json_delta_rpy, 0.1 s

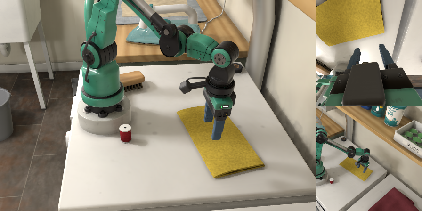R 243 -200 964, -1 8 -100, 8 -99 -9, 46. Camera 59 -775 1428, 9 82 -57, 99 -11 1

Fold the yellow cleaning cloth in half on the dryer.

{"arm": {"position": {"x": 11.0, "y": -3.7, "z": -14.7}, "rotation": {"roll": 1.3, "pitch": 0.1, "yaw": 1.1}}}
